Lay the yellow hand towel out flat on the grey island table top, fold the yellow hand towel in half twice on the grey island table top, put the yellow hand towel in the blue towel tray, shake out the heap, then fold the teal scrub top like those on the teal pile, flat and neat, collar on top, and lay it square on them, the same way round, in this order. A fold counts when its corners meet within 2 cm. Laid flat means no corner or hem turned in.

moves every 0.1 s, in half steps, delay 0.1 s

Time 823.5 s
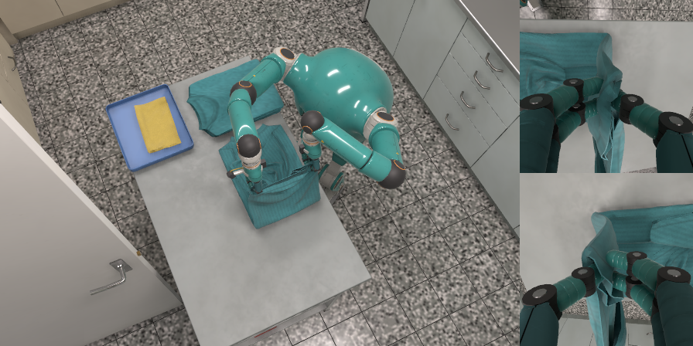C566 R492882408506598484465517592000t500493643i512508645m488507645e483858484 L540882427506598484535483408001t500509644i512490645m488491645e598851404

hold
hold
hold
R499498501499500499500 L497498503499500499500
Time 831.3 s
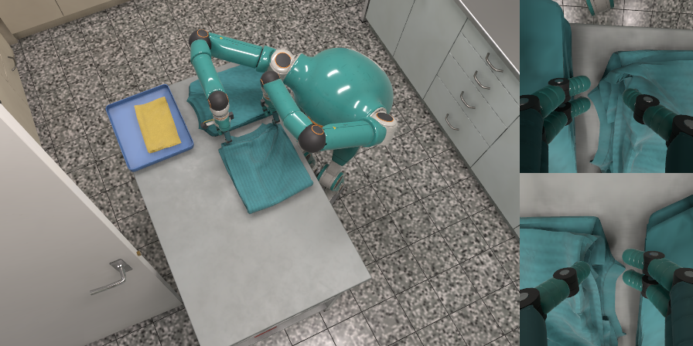C566 R462929483502600493461507592032t500475645i512524647m488524647e442880558 L509929504503600494539493408032t500525646i512476647m488476647e541861442

R506462484t500496500i500504500m500504500 L506462487503500503500t500504500i500496500m500496500
R514460470504500501500t500495500i500505500m500505500 L511462473504500501500t500505500i500495500m500495500
R522460455t500497500 L518460457504500501500t500503500i500496500m500496500
R524460446504500501500t500494500i500507500m500507500 L521458447504500501500t500507500i500493500m500493500
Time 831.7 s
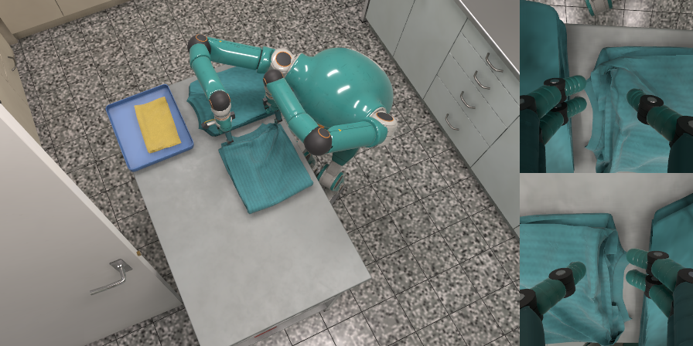C566 R465920477502600496461504592041t500470645i512528647m488528647e441878548 L512920499501600497540497408041t500530646i512472647m488472647e546858435

R520460445506500503500t500496500i500504500m500504500 L523458445504500501500t500503500i500497500m500497500e544484448
R519458447t500491500i500509500m500509500 L523458448504500501500t500509500i500492500m500492500
R519458450503500503500 L522460449
R513474468t500495500i500505500m500505500 L513474468t500505500
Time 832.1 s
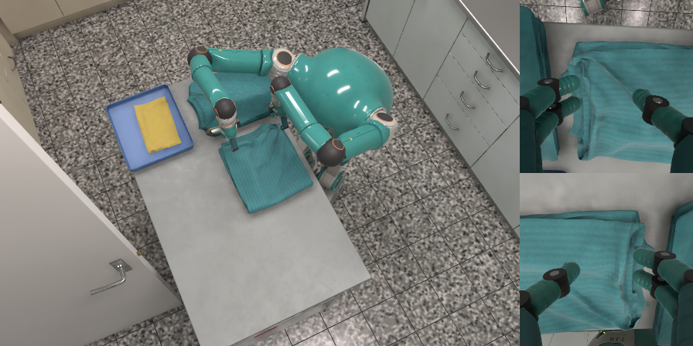C566 R470911465500600499460501592056t500463646i512536647m488536647e443875532 L517911487500600500540500408055t500537646i512465647m488465647e556856424

R504492490
L499500501501500499500
hold
L501500499500500500500
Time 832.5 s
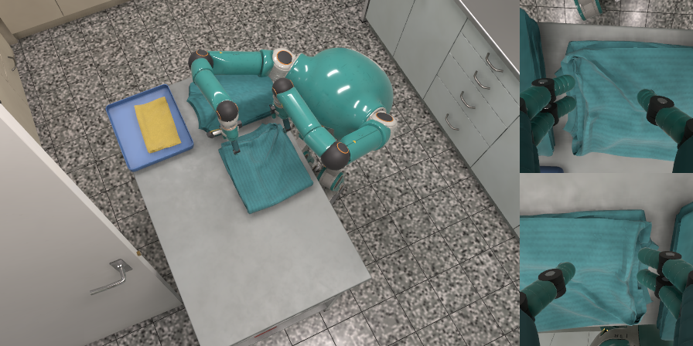C566 R470910464500600500460500592059t500461645i512538647m488538647e443874530 L517910486500600501539500408059t500539646i512463647m488463647e557856422

hold
hold
R515508462504500501500t500501500m500499500e514484461 L512510463503500503500
R529518426509500502500i500499500e527478419 L527518425507500504500t500499500i500501500m500501500
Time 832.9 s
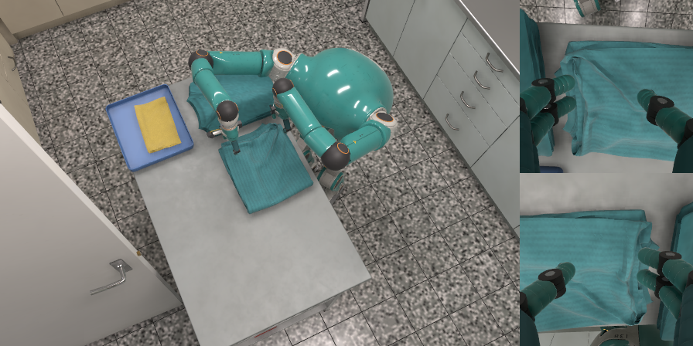C566 R471911462500600501461499592059t500461645i512538647m488538647e444873527 L518911483500600501539501408059t500539646i512463647m488463647e559857420

R539520409509500505500t500504500i500497500m500497500 L535520405510500504500
R540520412507500504500t500502500i500498500m500498500e541494405 L537520409509500502500
R540522415507500504500t500505499i500496499m500496499e552486407 L534520415507500504500t500495499i500504499m500504499
R541520413507500504500t500501500i500499500m500499500 L533520416507500504500t500498500i500502500m500502500
